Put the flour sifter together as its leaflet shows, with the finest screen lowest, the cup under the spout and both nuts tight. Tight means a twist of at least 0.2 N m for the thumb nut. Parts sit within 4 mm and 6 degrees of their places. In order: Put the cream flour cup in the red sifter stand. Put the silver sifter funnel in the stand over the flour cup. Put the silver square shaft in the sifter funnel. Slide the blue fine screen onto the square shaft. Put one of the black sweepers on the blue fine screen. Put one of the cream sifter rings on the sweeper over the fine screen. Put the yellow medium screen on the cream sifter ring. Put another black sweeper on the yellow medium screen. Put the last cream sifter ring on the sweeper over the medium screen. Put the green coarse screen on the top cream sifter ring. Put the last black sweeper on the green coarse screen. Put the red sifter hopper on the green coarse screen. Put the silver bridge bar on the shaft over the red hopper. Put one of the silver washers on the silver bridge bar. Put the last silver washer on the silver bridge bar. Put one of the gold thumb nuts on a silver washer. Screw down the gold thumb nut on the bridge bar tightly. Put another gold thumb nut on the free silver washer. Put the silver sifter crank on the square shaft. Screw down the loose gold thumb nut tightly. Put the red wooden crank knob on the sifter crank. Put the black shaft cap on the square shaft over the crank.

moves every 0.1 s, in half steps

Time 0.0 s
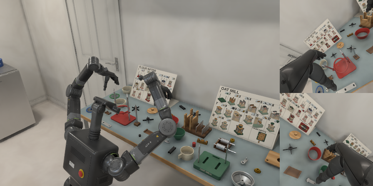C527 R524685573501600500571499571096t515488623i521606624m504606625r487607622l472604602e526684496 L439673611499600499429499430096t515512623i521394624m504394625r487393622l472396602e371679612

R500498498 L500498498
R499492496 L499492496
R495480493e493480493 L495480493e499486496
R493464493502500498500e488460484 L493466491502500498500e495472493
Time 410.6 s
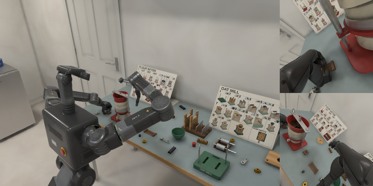C527 R491683573499600500535500594096t513473614i521622614m504622615r487623611l471619591e519643479 L419752649502600504444504417009t517470606i518436608m507456574r490459566l479461559e331678608

L497498493
L497498493
L497498493t500501502
hold
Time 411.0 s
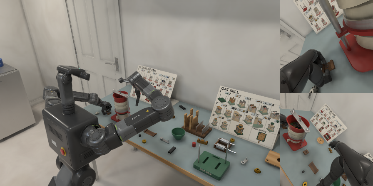C527 R490683573499600500535500594096t513473614i521622614m504622615r487623611l471619591e519643479 L418752648502600504444504417009t517470606i518436608m507456574r490459566l479461559e330678608

L497498495
hold
Lt501501500
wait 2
Lt500501500
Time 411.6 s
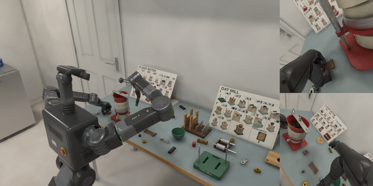C527 R490683573499600500535500594096t513473614i521622614m504622615r487623611l471619591e519643479 L418752648502600504444504417008t518470607i518436608m507456574r490459566l479461559e330678608

L501496496t500499500i500501500
L501494496t500497499i501503499m500500499r500500499l500499499
L502494498498500502500t500496498i501504498m500500497r500500497l500500497
L504494503493500505500i501504498
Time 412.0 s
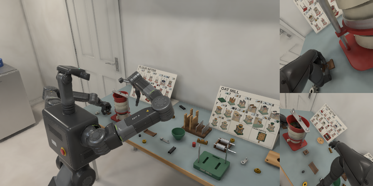C527 R490683573499600500535500594096t513473614i521622614m504622615r487623611l471619591e519643479 L418751648501600503444503417005t518467606i518439607m507456573r490459565l479461558e330678608

L504494503493500505500t500497499m500500497r500500497l501500497
L504494503t500502501i500499501m500500503r500500503l500500503
L504496501t500502502i499498502m500500502r500500502l500500503
Lm500500503
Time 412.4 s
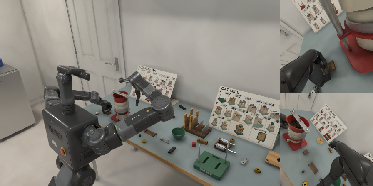C527 R491683573499600500535500594096t513473614i521622614m504622615r487623611l471619591e519643479 L418751648499600500444499417004t518467606i519439607m507457573r490460565l479461559e332678609

L500500498r500500501
hold
L500502498
hold
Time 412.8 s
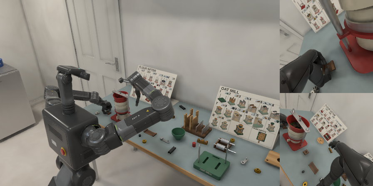C527 R490683573499600500535500594096t513473614i521622614m504622615r487623611l471619591e519643479 L419751649499600500444500417005t518467606i518439608m507457574r490460566l479461559e332678609

hold
hold
hold
L499498496
L499496496
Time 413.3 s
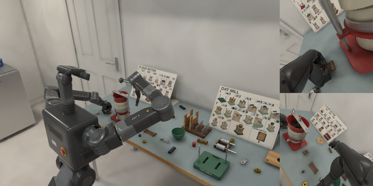C527 R491683573499600500535500594096t513473614i521622614m504622615r487623611l471619591e519643479 L419752648499600500444499417004t518467606i518439608m507457574r490460566l479461559e332678609

L499496494
L499496494
hold
L501500496
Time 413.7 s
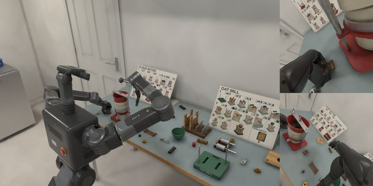C527 R490683573499600500535500594096t513473614i521622614m504622615r487623611l471619591e519643479 L418751648499600500444499417005t518467606i518439608m507457574r490460566l479461559e332678609

hold
L500500498
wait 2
Lt500495500i501505500
hold
